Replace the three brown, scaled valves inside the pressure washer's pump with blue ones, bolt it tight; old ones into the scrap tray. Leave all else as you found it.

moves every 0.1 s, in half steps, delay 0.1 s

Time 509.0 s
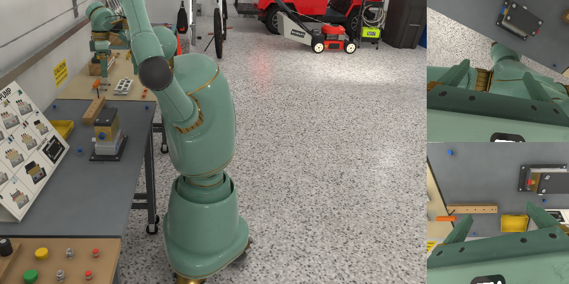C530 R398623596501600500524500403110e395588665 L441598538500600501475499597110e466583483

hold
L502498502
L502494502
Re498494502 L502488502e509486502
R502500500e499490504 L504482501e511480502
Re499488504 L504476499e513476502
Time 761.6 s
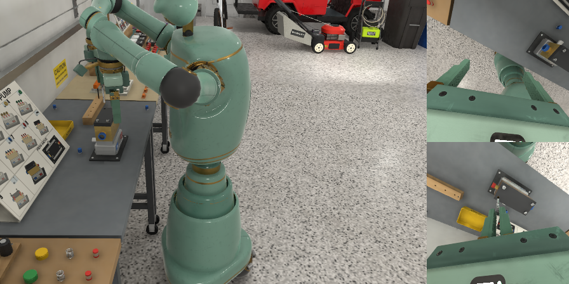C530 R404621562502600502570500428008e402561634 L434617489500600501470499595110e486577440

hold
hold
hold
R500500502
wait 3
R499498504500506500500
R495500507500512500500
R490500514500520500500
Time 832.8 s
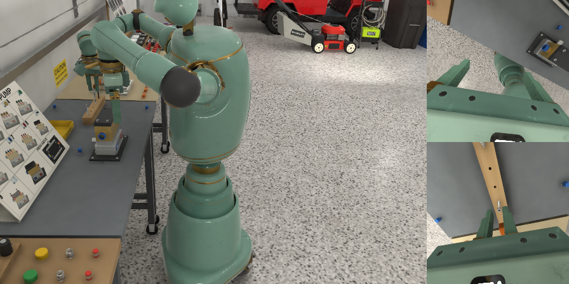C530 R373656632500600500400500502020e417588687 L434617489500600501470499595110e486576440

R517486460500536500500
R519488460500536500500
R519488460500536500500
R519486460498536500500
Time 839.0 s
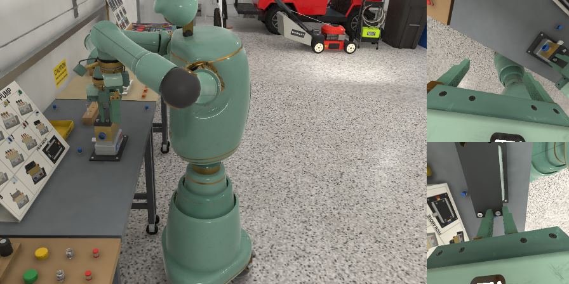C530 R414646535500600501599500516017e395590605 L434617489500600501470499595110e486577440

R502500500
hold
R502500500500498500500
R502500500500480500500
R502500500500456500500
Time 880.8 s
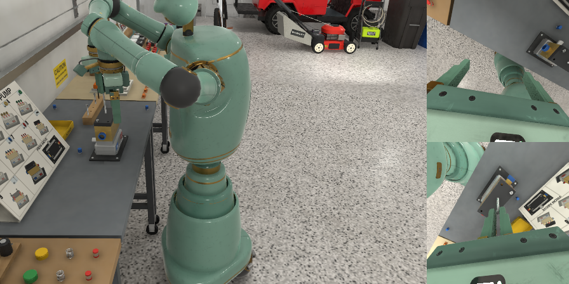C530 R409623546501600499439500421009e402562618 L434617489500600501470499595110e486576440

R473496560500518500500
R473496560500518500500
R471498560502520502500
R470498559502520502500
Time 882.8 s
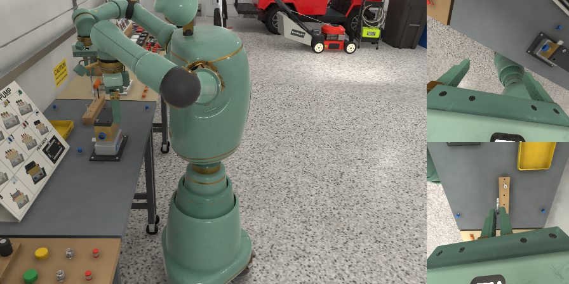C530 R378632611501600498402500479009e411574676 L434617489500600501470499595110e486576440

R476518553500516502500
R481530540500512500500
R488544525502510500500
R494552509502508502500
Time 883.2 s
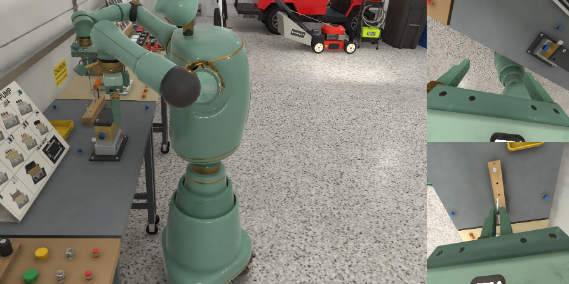C530 R373636622500600498400500491009e414578682 L434617489500600501470499595110e486576440

R500554502500506500500
R502544500500504500500e496512501
R500528500
R500516500500502502500
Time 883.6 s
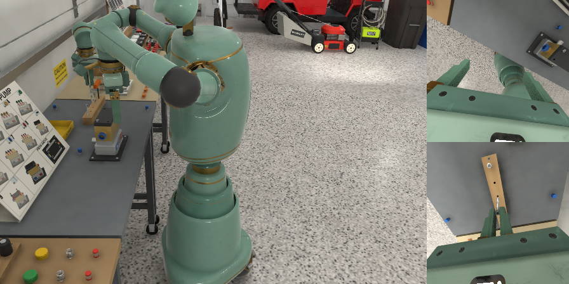C530 R372648623500600499400500496009e413583682 L434617489500600501470499595110e486576440

R500514500
R500510500
R502506502
R502506500
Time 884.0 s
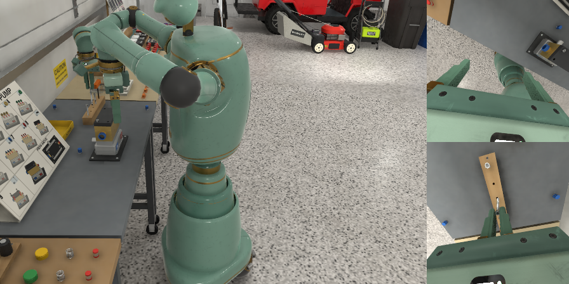C530 R372651623500600499400499497009e413584682 L434617489500600501470499595110e486576440

hold
R500502500
hold
hold
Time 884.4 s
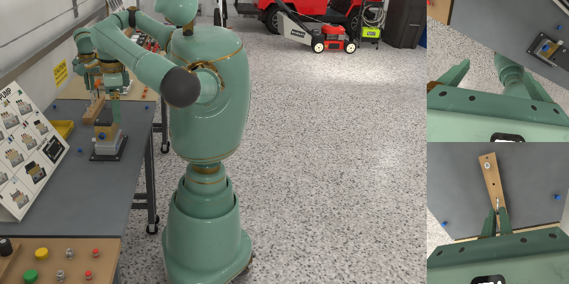C530 R372652623499600499400499497009e413584682 L434617489500600501470499595110e486576440

hold
R504500501
R507502503
R504504501
hold
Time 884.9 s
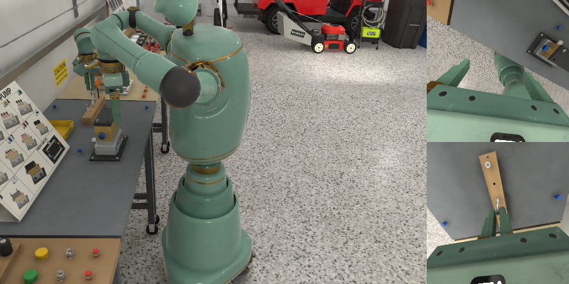C530 R373653623499600499400499497009e413585682 L434617489500600501470499595110e486576440

hold
hold
R502500500
R502502502
R500504502
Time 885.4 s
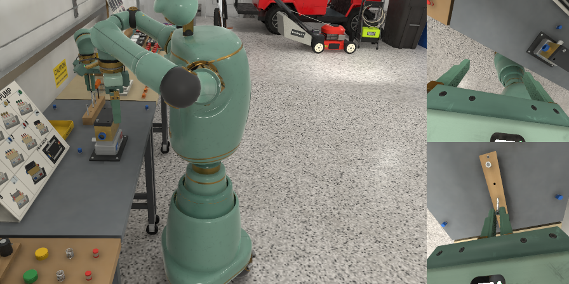C530 R373653623499600499400499497009e413585682 L434617489500600501470499595110e486576440

hold
R500502502
hold
R502502500
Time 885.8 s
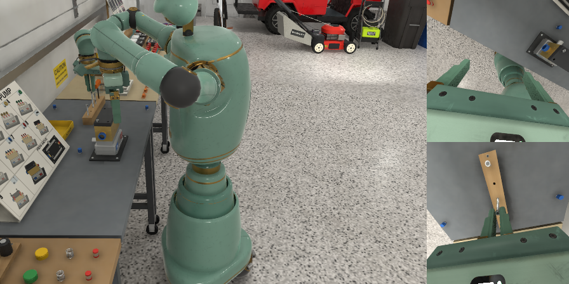C530 R373654624500600499400499497009e413585683 L434617489500600501470499595110e486576440

R502502500
R500502500
R500504500
R502506500
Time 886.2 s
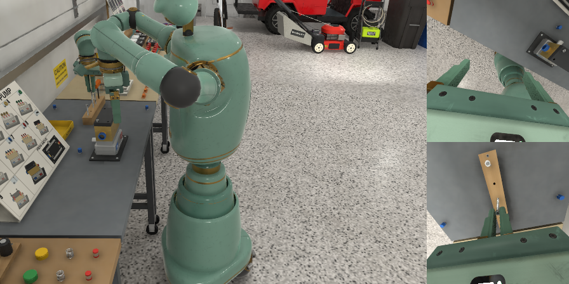C530 R373655624499600499400499497009e413585683 L434617489500600501470499595110e486576440

R502508500
R502510500
R502510500
R500510500
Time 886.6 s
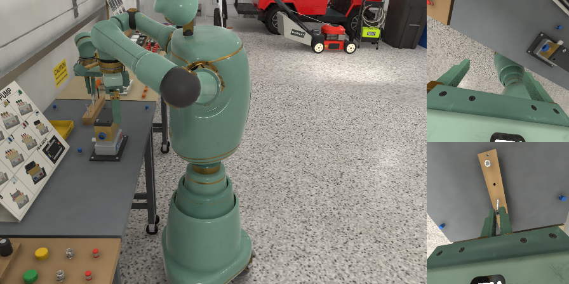C530 R373657623499600499400499497009e412586682 L434617489500600501470499595110e486576440

R500510500
R502510500
R502510502
R500510502
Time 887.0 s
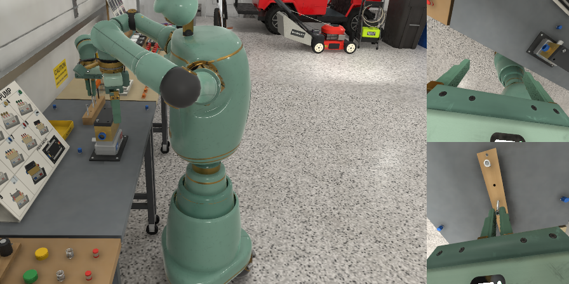C530 R373659623499600499400499497009e412587682 L434617489500600501470499595110e486576440

R500510500
R500510500
R502510500
R502508500
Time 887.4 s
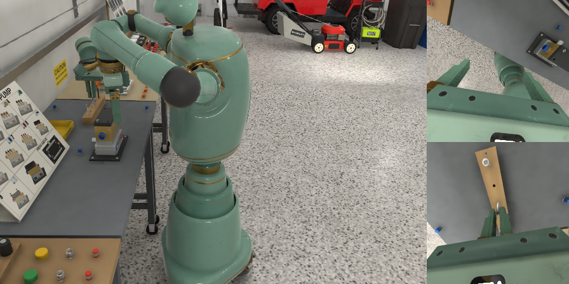C530 R373662623500600499400499497009e412588682 L434617489500600501470499595110e486576440

R502506500
R500498500
hold
hold
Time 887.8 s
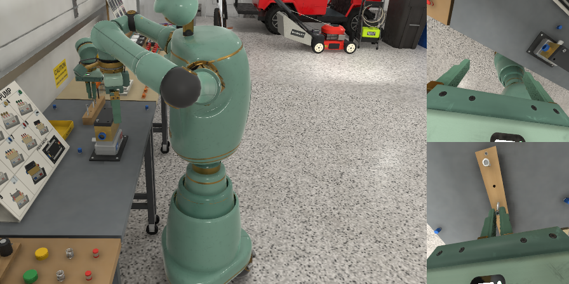C530 R373662623499600499400499497009e412589682 L434617489500600501470499595110e486576440

hold
hold
R502500500
R502500502500500500511
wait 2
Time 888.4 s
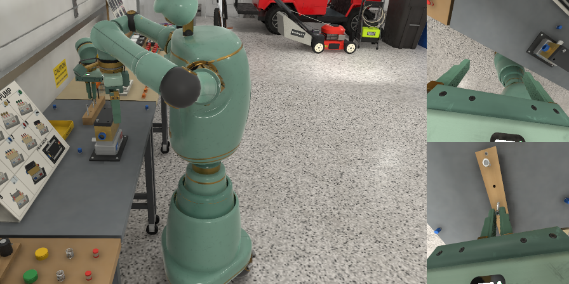C530 R373662623499600499400499497017e412589682 L434617489500600501470499595110e486576440

hold
hold
hold
hold
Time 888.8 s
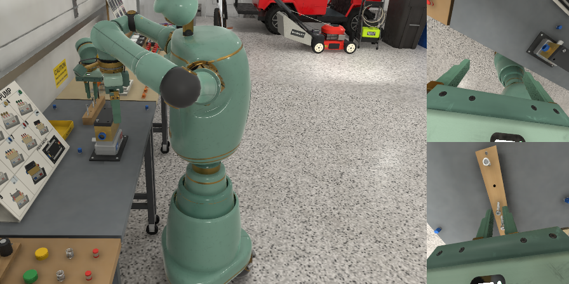C530 R373662623500600499400499497020e412589682 L434617489500600501470499595110e486576440

hold
R500492500
R500482498
R501472496500504500500
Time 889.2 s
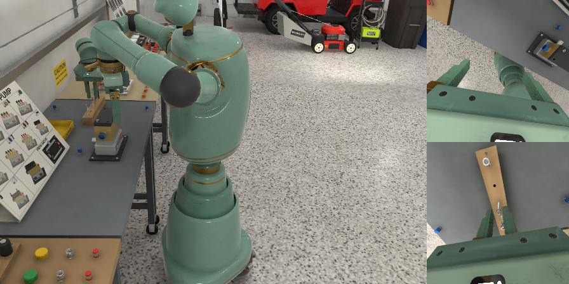C530 R373662623500600499400499497020e412589682 L434617489500600501470499595110e486576440

R504466491500508500500
R510470480500520500500
R512478469500532498500
R514484465500534498500
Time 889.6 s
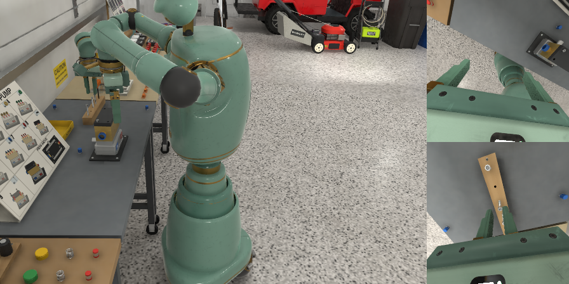C530 R374656621499600499400499505020e412586682 L434617489500600501470499595110e486576440

R514486465500536500500
R514486465500536500500
R513486463500536500500
R513486463500534500500
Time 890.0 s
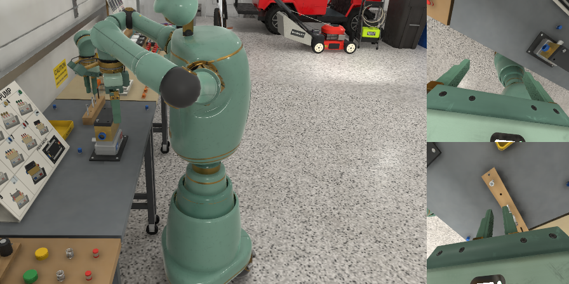C530 R377652613500600499405500532020e408585677 L434617489500600501470499595110e486576440

R513486463500534500500
R515486463500536500500
R515484463498536500500
R514484465498536500500
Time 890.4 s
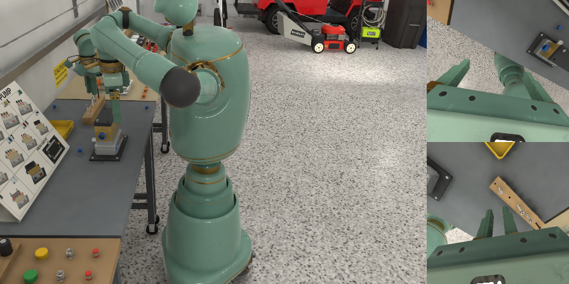C530 R379649605499600500417500556020e405584672 L434617489500600501470499595110e486576440

R514486465500536500500
R514486465500534500500e486490470
R511484463500534500500e488488470
R511484463500536500500e488488470
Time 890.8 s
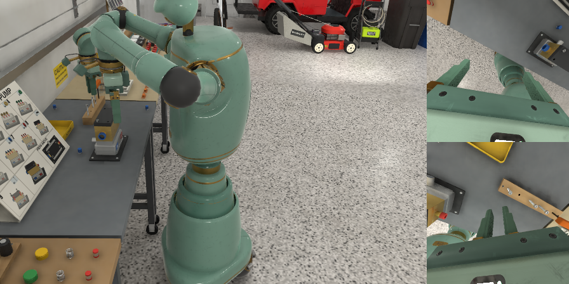C530 R382646597499600500436500576020e402582666 L434617489500600501470499595110e486576440

R513486463500536498500
R513486463498536498500
R516488464500536500500
R515486463500534500500
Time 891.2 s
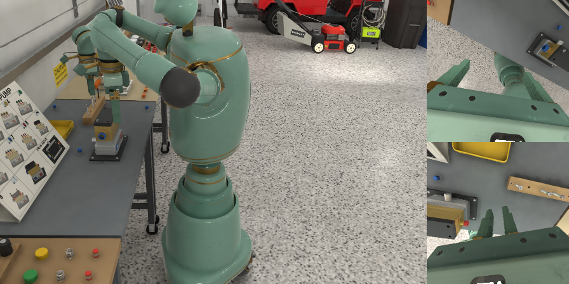C530 R385643589499600499459500591020e399580659 L434617489500600501470499595110e486576440

R515484463500534500500
R514486465500536500500
R514490467500536500500
R516496464500536500500
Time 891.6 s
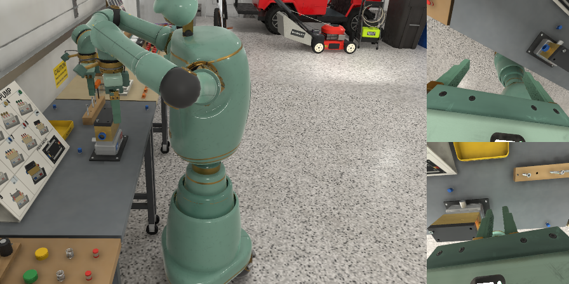C530 R388640580499600500485500599020e397579652 L434617489500600501470499595110e486576440

R515498463500534500500
R513498463498534500500
R514498465498536500500
R516500464500536500500
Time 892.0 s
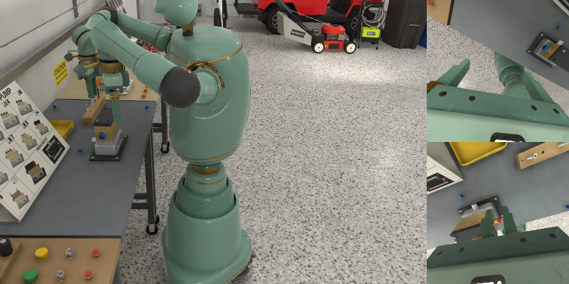C530 R391639572499600500512500599020e395580645 L434617489500600501470499595110e486576440

R516500464500536500500
R516500464500536500500
R516500464500534500500
R516500464498534500500
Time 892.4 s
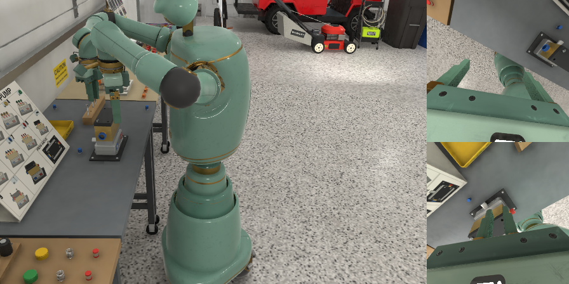C530 R394639564499600501539500592020e393581637 L434617489500600501470499595110e486576440

R516500464498536500500
R514500465500536500500
R514498465500534500500
R514498465500534500500
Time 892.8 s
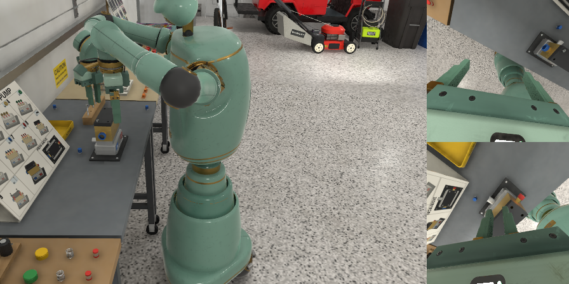C530 R397640556500600501563500578020e393582629 L434617489500600501470499595110e486576440

R514500465500536500500
R513500463500536500500
R513500463498536500500
R513500463498536500500
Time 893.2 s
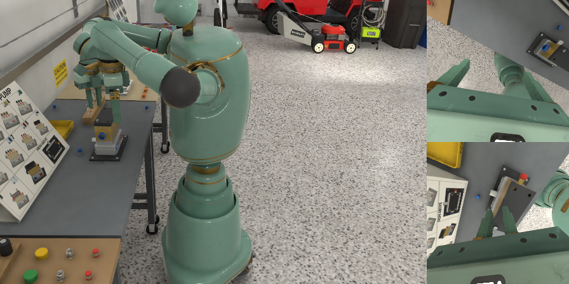C530 R400640548500600501581500558020e393583620 L434617489500600501470499595110e486576440

R513498463500534500500
R513500463500534500500
R514502465498534500500
R512506469498530500500
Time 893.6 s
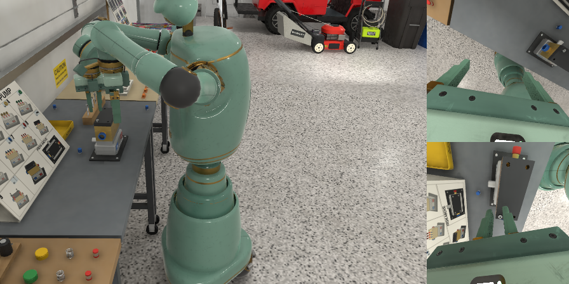C530 R403640540500600501594500534020e394584612 L434617489500600501470499595110e486576440

R510510476500524500500
R506514487500514500500
R502514498
R502510502
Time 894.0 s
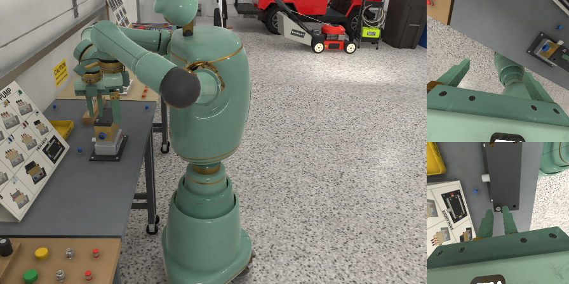C530 R404642534500600501599500516020e395587606 L434617488500600501470499595110e486576440

hold
hold
hold
R500502500
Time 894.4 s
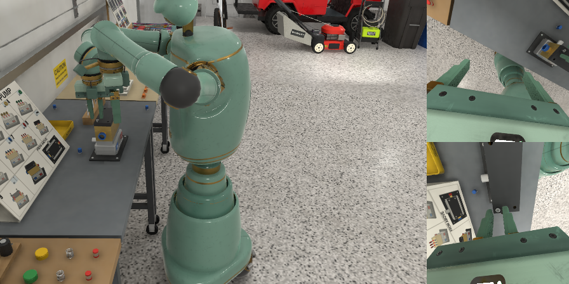C530 R405643535500600501599500516020e395588607 L434617489500600501470499595110e486577440

R500506500
R502508500
R502510500
R502508502
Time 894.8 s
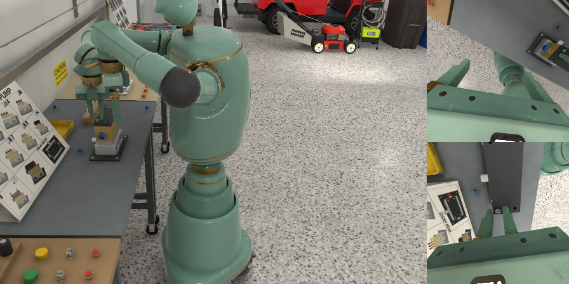C530 R405645534500600501599500516020e395589606 L434617489500600501470499595110e486577440

R502506502
R500504502
R500504502
hold
